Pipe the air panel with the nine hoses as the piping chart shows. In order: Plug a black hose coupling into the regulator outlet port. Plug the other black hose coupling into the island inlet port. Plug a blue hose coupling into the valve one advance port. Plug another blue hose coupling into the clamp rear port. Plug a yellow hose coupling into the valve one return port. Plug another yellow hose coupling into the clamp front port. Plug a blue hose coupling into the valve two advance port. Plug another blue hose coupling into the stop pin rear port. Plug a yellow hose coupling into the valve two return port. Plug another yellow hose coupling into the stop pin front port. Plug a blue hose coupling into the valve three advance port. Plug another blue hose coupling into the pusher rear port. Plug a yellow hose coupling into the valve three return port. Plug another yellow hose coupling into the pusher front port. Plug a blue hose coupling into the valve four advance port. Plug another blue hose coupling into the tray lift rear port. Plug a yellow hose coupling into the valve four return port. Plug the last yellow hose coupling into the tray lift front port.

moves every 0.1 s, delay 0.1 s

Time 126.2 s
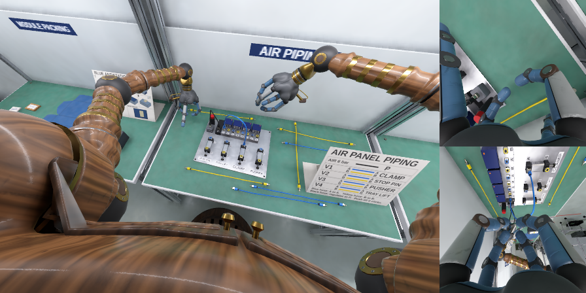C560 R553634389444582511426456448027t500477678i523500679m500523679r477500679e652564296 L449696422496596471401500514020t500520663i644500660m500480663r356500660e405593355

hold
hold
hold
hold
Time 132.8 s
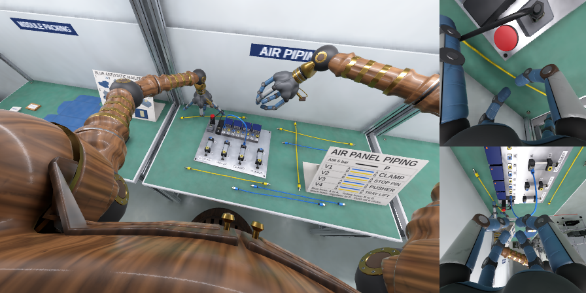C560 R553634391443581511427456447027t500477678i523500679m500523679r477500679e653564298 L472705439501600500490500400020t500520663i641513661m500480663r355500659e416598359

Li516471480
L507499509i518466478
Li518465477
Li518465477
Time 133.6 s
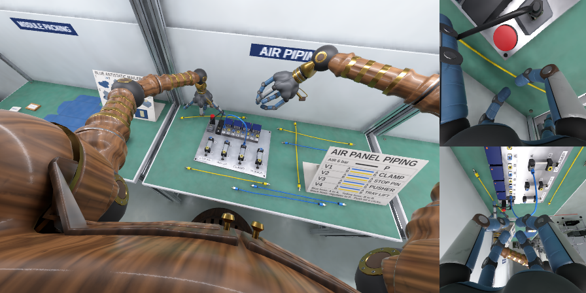C560 R553634391443581511427456447027t500477678i523500679m500523679r477500679e652564298 L472704439501600500483500401020t500520663i645510658m500480663r355500659e416597359

L503495503500504503500i515472479
L503494502500505503500i512479481e513494506
L502493502499505503500i510486484
L501492501499505502500i507490487
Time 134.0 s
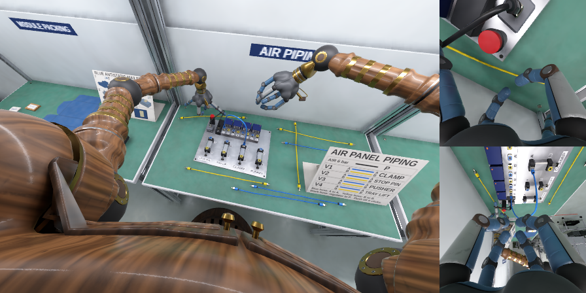C560 R553634391443581511427456447027t500477678i523500679m500523679r477500679e652564297 L472703438500600501463501407020t500520663i654486648m500480663r355500659e414596358

L498491501499502502500i505495490
L494489502499500502500i504499493
L493487503i503503495
L491486504i501505497
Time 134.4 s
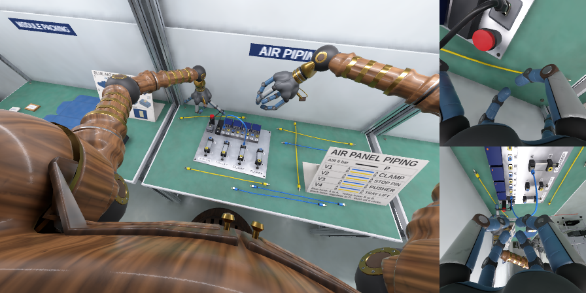C560 R553634390443581511427456447027t500477678i523500679m500523679r477500679e652564296 L469698439498600500455500411020t500520663i656483645m500480663r355500659e412593358

L491486504i502507497
L491486504i501507497
L490486504500499500500i501507497
L490487503i501507497e501493502
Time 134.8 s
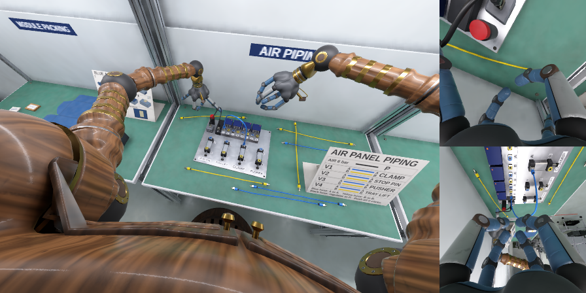C560 R553634390443581511427456447027t500477678i523500679m500523679r477500679e652564296 L465693441498600500456499410020t500520663i653491650m500480663r355500659e410590358

L492489502i501508497
L494492502i502508496
L497495501i502506495
Li503503494
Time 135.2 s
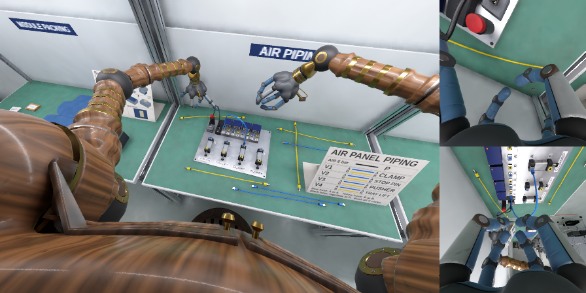C560 R553634390443581511427456447027t500477678i523500679m500523679r477500679e652564296 L462690442498600500457499410020t500520663i651501652m500480663r355500659e408588358

Li504501493
Li504500493
Li504499493
Li504498493
L500499498i504498493
Li504498492
Li504498492
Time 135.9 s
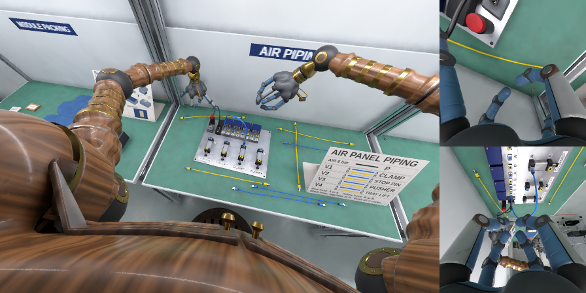C560 R553634390443581511427456447027t500477678i523500679m500523679r477500679e652564296 L462690442498600500457499410020t500520663i652500651m500480663r355500659e408588358

Li504498492
Li504499493
Li504499493
L498499498i504499493
L495499496i504499493
L492500494i504500493
L489501492i503500494
